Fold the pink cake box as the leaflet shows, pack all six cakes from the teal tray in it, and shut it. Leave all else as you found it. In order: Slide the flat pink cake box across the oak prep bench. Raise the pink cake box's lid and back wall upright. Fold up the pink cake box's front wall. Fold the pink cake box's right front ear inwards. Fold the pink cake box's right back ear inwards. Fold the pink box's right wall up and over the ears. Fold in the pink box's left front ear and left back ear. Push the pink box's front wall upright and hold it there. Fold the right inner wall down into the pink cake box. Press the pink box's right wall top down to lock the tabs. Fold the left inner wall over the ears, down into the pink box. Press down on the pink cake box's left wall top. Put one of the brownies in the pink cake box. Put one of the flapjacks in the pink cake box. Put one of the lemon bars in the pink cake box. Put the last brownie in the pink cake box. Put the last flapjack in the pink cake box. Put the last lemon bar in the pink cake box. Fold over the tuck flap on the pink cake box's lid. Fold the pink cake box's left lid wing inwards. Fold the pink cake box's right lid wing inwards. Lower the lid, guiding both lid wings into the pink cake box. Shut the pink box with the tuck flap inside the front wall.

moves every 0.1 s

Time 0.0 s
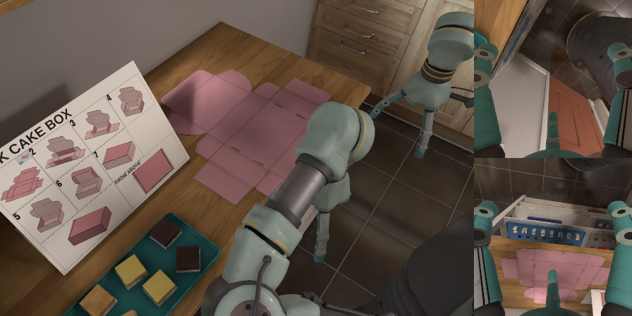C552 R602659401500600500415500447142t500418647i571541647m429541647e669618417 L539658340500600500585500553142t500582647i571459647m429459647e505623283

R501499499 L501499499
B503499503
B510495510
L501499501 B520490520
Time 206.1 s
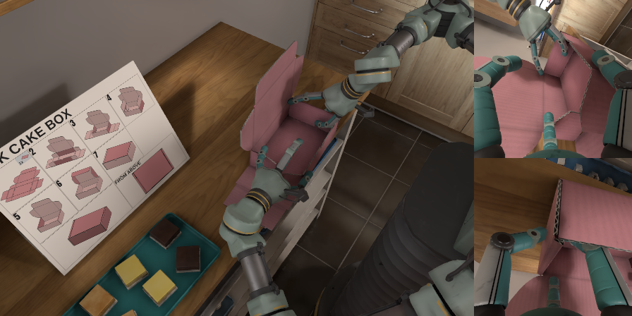C552 R561695441464590523427487433066t500483645i511506648m420548640e635630473 L537682395555506584565561454117t500564650i546473646m434452646e533686282

R501500501496512505500
R501500501495512504500
R501500500495512503500
R500500500495512502500
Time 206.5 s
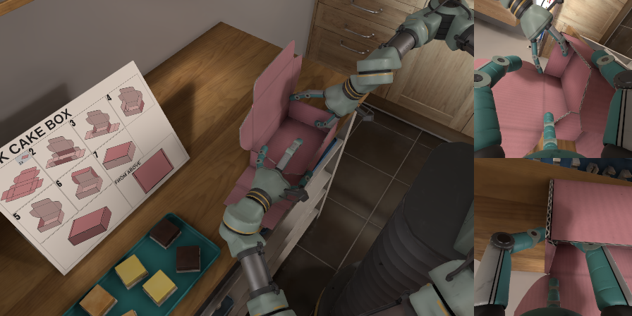C552 R561695442462590523420481443067t500483645i511506648m418549639e636633473 L537682395555506584565561454116t500564650i546473646m433452646e533686282

R500500500496509502500e499509499
hold
hold
hold
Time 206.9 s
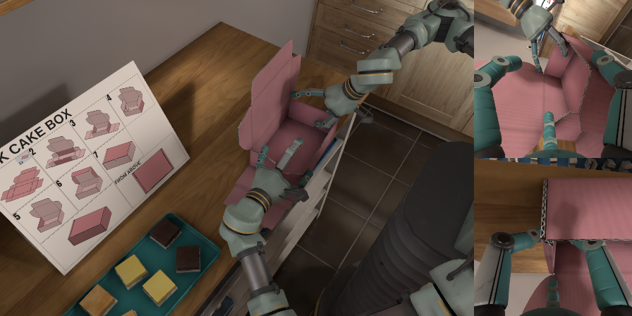C552 R561695442462590523417477450069t500483645i512506648m416549638e637635473 L537682395555506583565561453116t500563650i546473646m434453646e533686282

hold
Rt500507502i491496496
Rt500509501i487494493
hold
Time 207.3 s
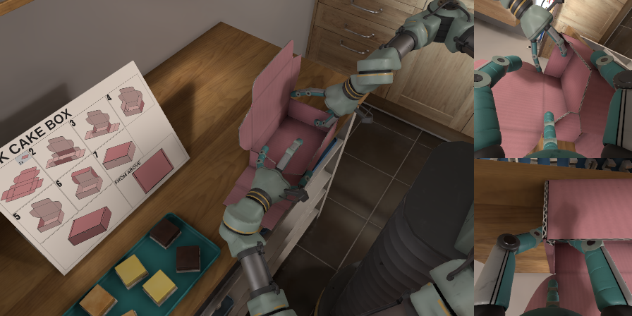C552 R561695442462590523416477450065t500486648i508505647m414549637e637635473 L537682395555506583565561453115t500562650i546473646m434453646e533686282

Ri492494495m498500499
Ri495494496m501499501 Lt500499500
Rm502498502 Lm492506499
Rt500507497i496494496m503498502
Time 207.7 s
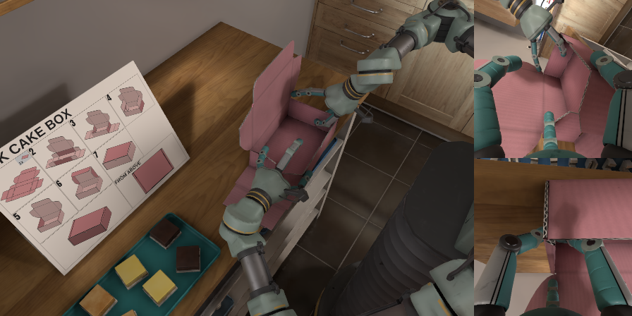C552 R561695442462590523416477450064t500486648i508505647m416548639e637635473 L537682395555506583565560453115t500562650i546473646m434453647e533686282

hold
hold
Rm501499501
Rm511494507
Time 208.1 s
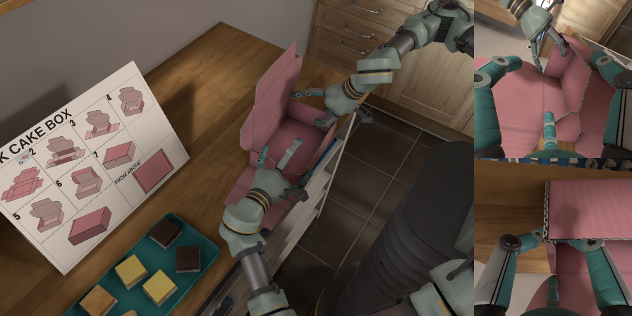C552 R561695442462590523416478451063t500487648i508505646m418547640e637635473 L537682395555506583565560453115t500562650i546473646m434453647e533686282

Rm514493507
Rm512494506
Rm509496504
Ri494494496m512495505
Rm514494505
Rm514495505
Rm513496504
hold
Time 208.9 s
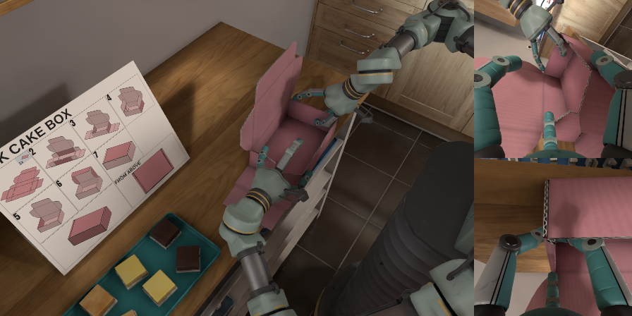C552 R561695442462589523416477451056t500486648i509505647m427542645e637635473 L537682395555506583565560453115t500562650i546473646m434453647e533686282

hold
R500501498
R500502498
R500503498
hold
R500504498
hold
R500504498
hold
R500504498
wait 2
R500505498
R500506498500498498500
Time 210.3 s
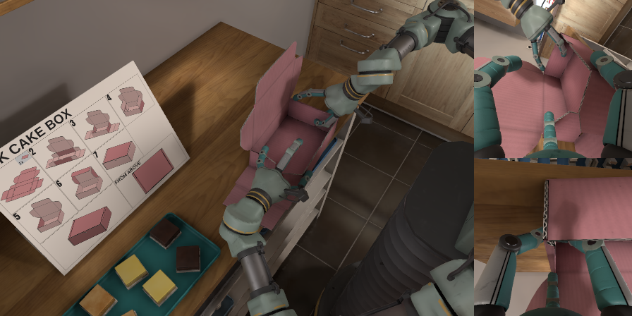C552 R561695442461589524416476451056t500486648i509505646m427542645e637635473 L537682395555506583565560453115t500562650i546473646m434453647e533686282

R500507498
R500508498
R500509498499498498500
R500510497
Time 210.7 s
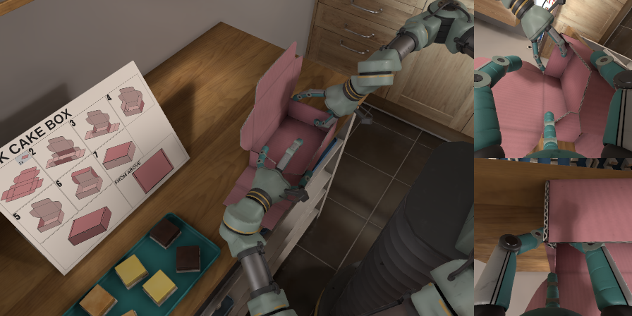C552 R561695442461589524417477450056t500487648i508505646m426542644e637635473 L537682395555506583565561453115t500562650i546473646m434453647e533686282

R500511497499497498500
R500511497
hold
hold
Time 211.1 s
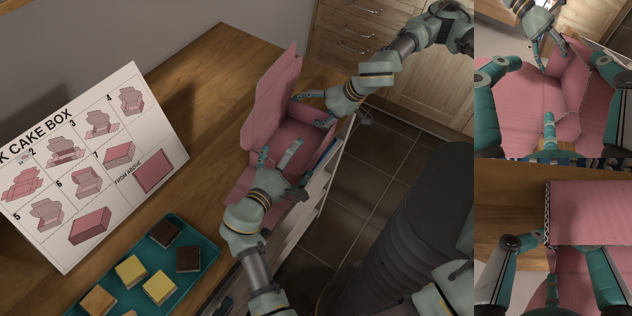C552 R561696442460588524417476449056t500487648i508506646m425541644e637636474 L537682395555506583564561453115t500562650i546473646m433453646e533686282

hold
R500508498
R500505499499499498500
R500503499
R500501499499500499500
R500499499
R500498499500500499500
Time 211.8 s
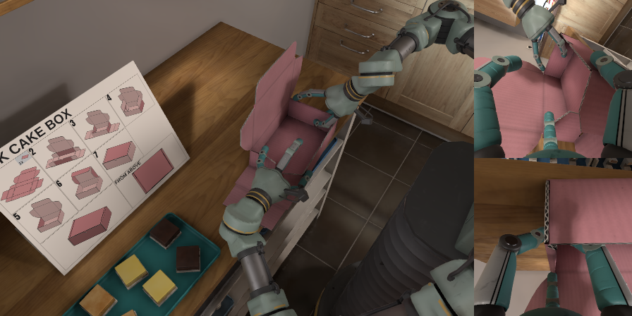C552 R561695443459588524417475449056t500486648i509505646m426541645e638636474 L537682395555506583565560453115t500562650i546473646m434453647e533686282

R500498499
Rm512497504
Rm511497504
hold
R501499499i493494496
hold
Rm491505495
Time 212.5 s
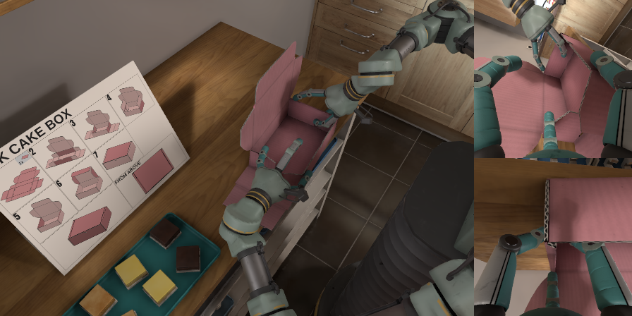C552 R561695443460588524417476449056t500486648i509505647m427541645e637636474 L537682395555506583565560453115t500562650i546473646m434453647e533686282

Rm487508492
Rm486508491
R500499499500500500500m493504495
Rm502499501
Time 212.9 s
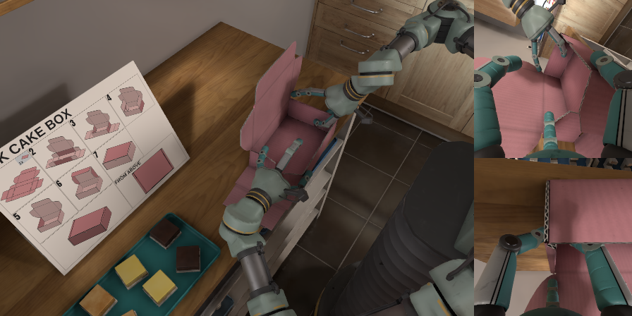C552 R561695442460588524417476449064t500486648i508505646m416548638e637636474 L537682395555506583565560453115t500562650i546473646m434453647e533686282

Ri494494496m507496505
hold
hold
hold
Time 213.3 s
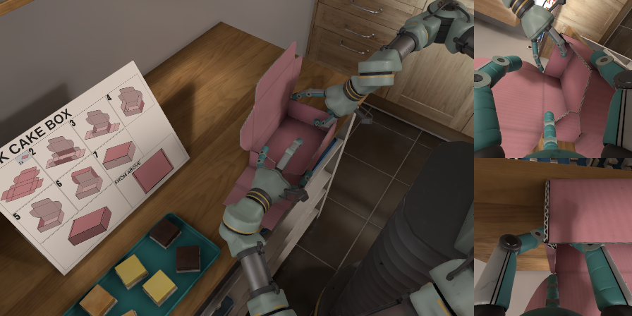C552 R561695442460588524417476449059t500486648i508505646m423544643e637636474 L537682395555506583565560453115t500562650i546473646m434453647e533686282

hold
R501499499500498500500
R501499499500496500500
R501500499500494500500
R501500499500494500500
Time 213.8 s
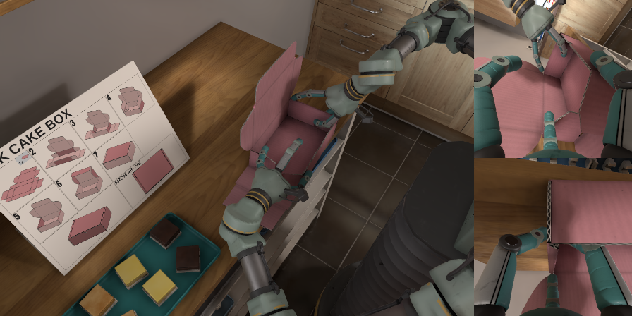C552 R561695442459588522419476446059t500486648i508506646m423544643e638636474 L537682395555506583565560453115t500562650i546473646m434453647e533686282

hold
hold
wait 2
Rm507497502
Rm512494505
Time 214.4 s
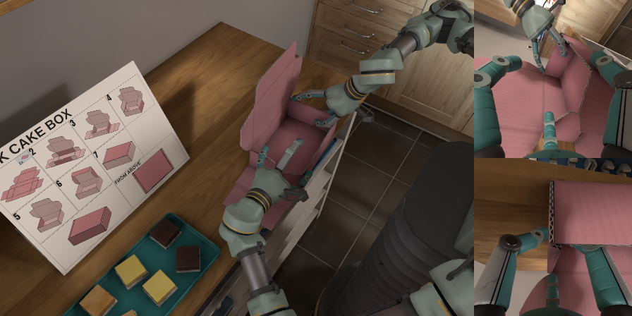C552 R561695442458588521421476443058t500486648i508506646m424543644e639636474 L537682395555506583565560453115t500562650i546473646m434453647e533686282

Rm512494505
Rm516491505
Rm515490505
Rm514488505
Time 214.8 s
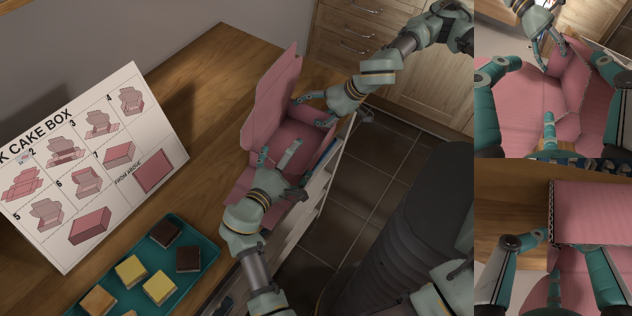C552 R561695442458588522421476443051t500486648i508505646m436541647e639636474 L537682395555506583565560453115t500562650i546473646m434453647e533686282

R501499500499500500500m512485504
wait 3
Rm498501501
Rm494503499
Rm493504499
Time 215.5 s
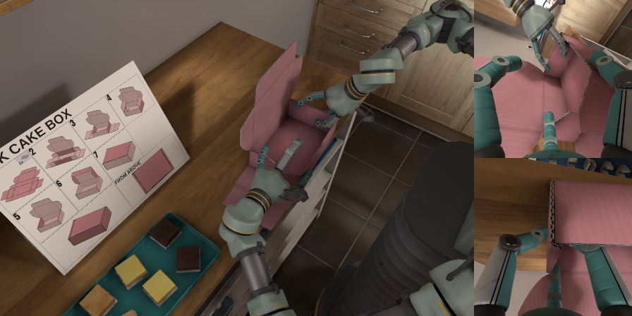C552 R561695442458588521422476443045t500486648i508505646m443538650e639636474 L537682395555506583565560453115t500562650i546473646m434453647e533686282

Rm489504497
R500499500m488503496
Rm487501496
Rm489499497
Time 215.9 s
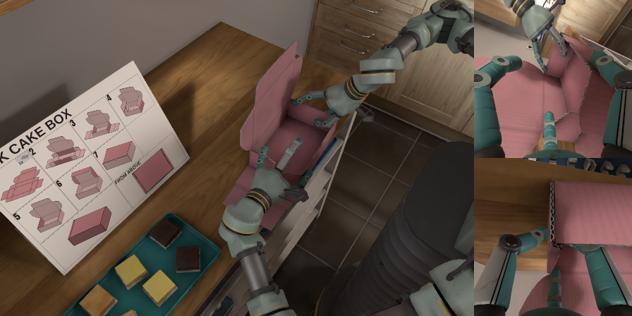C552 R561695442458588521421476443052t500486648i508506646m433543647e639636474 L537682395555506583565560453115t500562650i546473646m434453647e533686282

hold
hold
R500499500500502500500
R501499500500503500500
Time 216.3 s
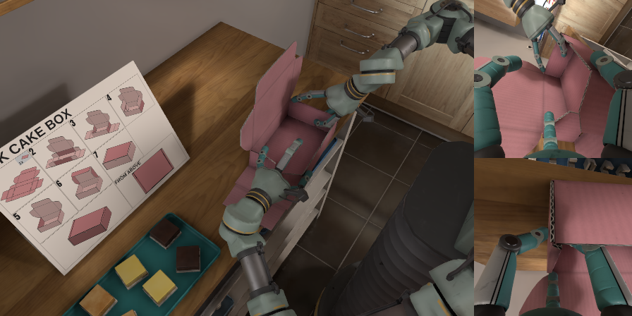C552 R561695442458588521421476443056t500486648i508506646m426543645e639636474 L537682395555506583565560453115t500562650i546473646m434453647e533686282

R501499500500504500500
hold
R501499500500503500500
hold
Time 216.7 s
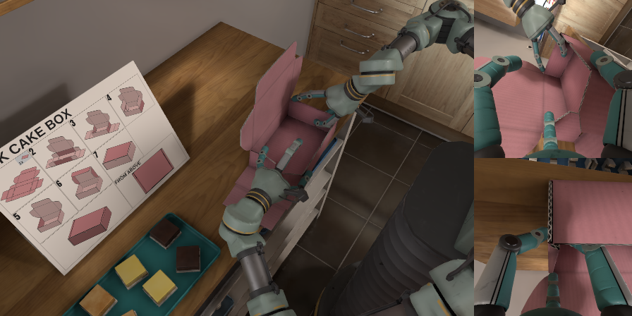C552 R561695442459588522420476445057t500486648i508506646m425543645e639636474 L537682395555506583565560453115t500562650i546473646m434453647e533686282

hold
hold
R501499500498500501500
R501500500497500501500
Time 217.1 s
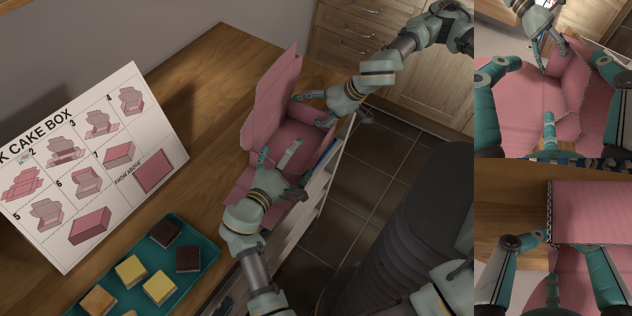C552 R561695442458588522419476446057t500486648i508506646m425543645e639636474 L537682395555506583565560453115t500562650i546473646m434453647e533686282

R501501500497500501500
R500502501
R500503501
R500505501
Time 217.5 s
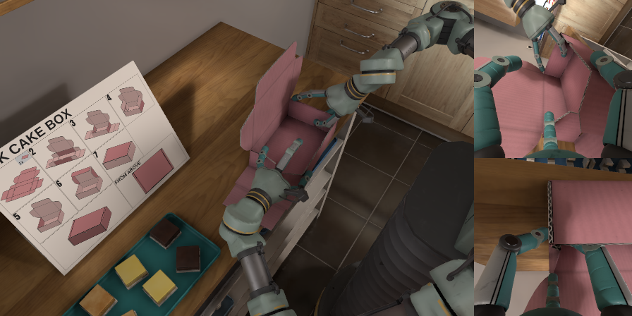C552 R561696442457588521420474447058t500487648i508506646m424544644e640637474 L537682395555506583565560453115t500562650i546473646m434453647e533686282

R500508501499501500500
R500510501
hold
Rm509502504
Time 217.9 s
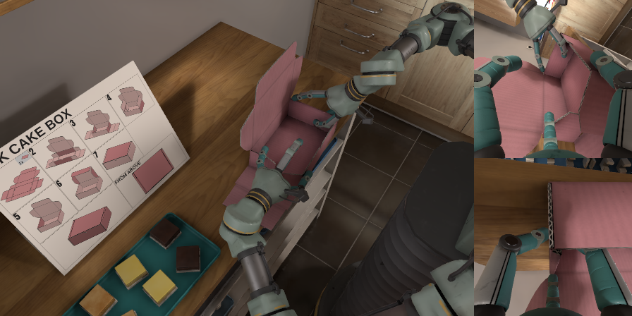C552 R561696442457588521420473447058t500487648i507507646m423545644e640638475 L537682395555506583565561453115t500562650i546473646m433453646e533686282

Rm510504504
Rm511506503
Ri496492497m510503503
Rm507496504
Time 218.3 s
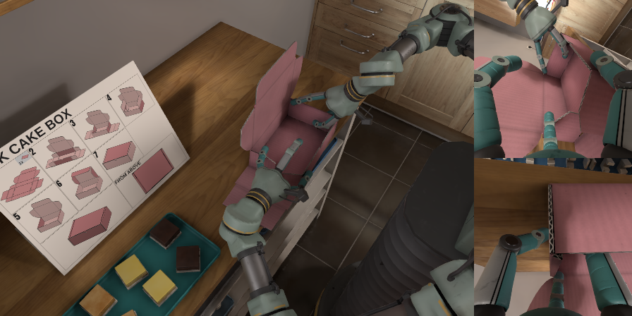C552 R561697443457588521419473447056t500488647i506507646m432552646e640639474 L537682395555506583565560453115t500562650i546473646m434453647e533686282

Rm500491503
R500503500500497499500
R500502500500493498500m491494498
R500501501499490498500m488493496
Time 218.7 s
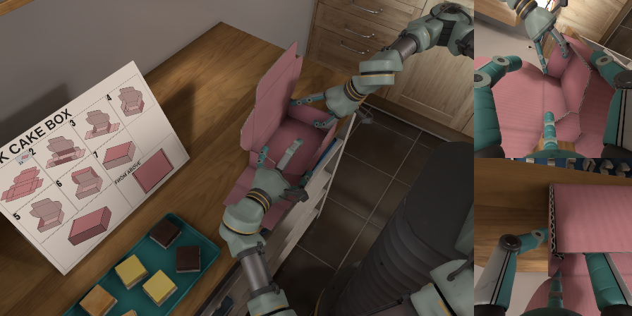C552 R561697443457588519422474443055t500487648i506507646m430547647e640639475 L537682395555506583565560453115t500562650i546473646m434453647e533686282

R500501501499488497500m488493496
R500500501498488496500m489493496
R499500501497489493500m490497495
R499500501497490491500m494501497
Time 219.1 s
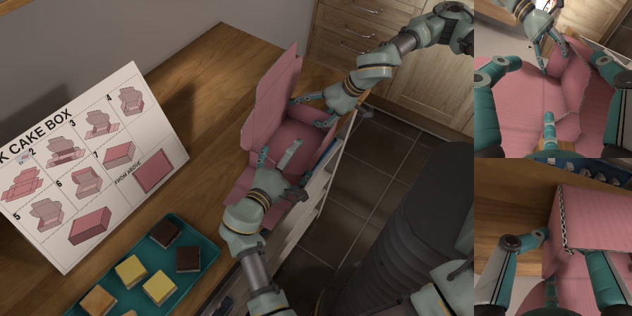C552 R561697443460591512428477434059t500487648i506507646m420541643e642638475 L537682395555506583565560453115t500562650i546473646m434453647e533686282

R498500500496491490500
R498500500496491490500m511507504
R499501498496490489500m511507504
R499501497496491489500m512507504
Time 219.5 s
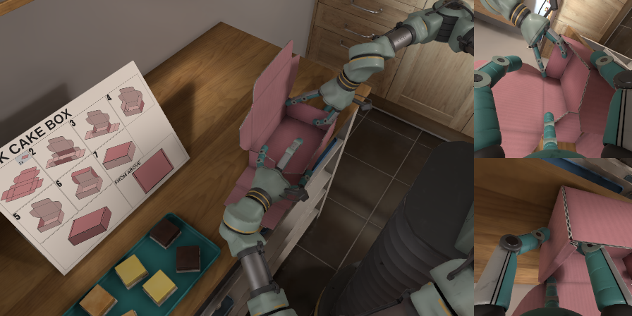C552 R560696443467594506433481429062t500488648i505508646m416546641e640636475 L537682395555506583564561453116t500562650i546473646m433452646e533686282

Rm515505506
Rt500505498m517503507
Ri498490497
hold
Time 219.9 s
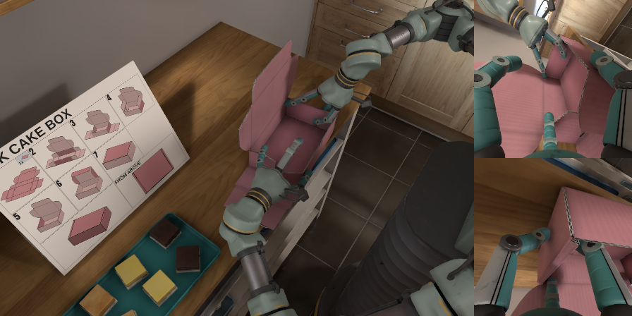C552 R560696443469595504433481428062t500488648i505508646m417546641e640635474 L537682395555506583564561453116t500562650i546473646m433452646e533686282

hold
Rm499503499
Rm500502499
hold
Rm503503501
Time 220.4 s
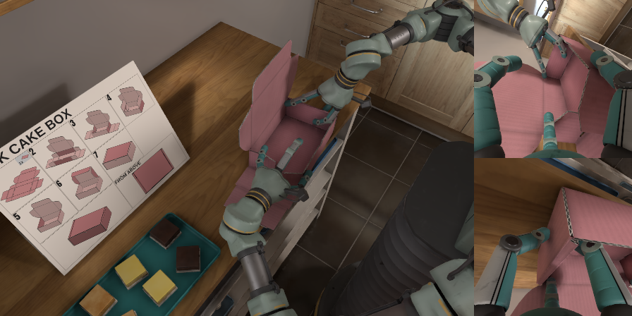C552 R560696443469595504434482427063t500487648i505508646m415545640e639635474 L537682395555506583564561454116t500562650i546473646m433452646e533686282

hold
hold
Rm505503502
hold
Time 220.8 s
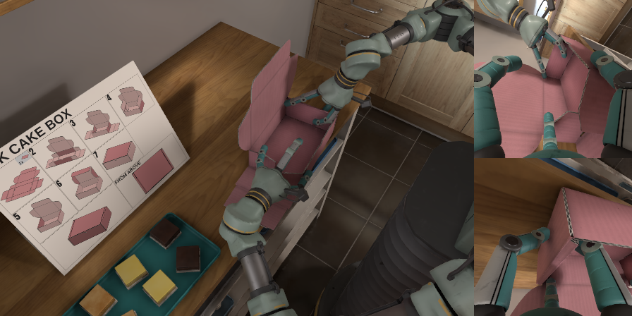C552 R560696443470595504434482427063t500487648i505508646m414545640e639635474 L537682395555506584564561454116t500563650i546473646m433452646e533686282

hold
R501503497500498496500
R502503497501498497500
R502502496501498498500
R503502496
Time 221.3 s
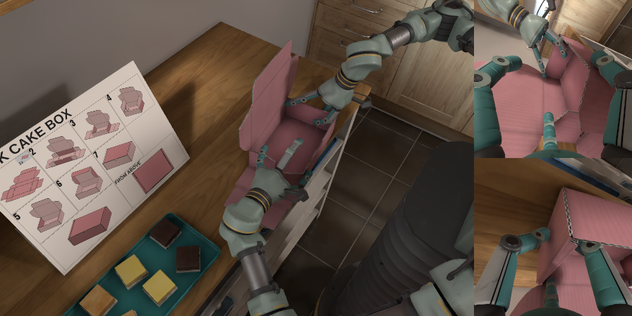C552 R560696443469595505434482427063t500487648i505508646m415545640e640635474 L537682395555506583564561454116t500563650i546473646m434452646e533686282

R503501496500498498500
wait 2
Rm503503501
Rm502503500
Rm501503500
hold
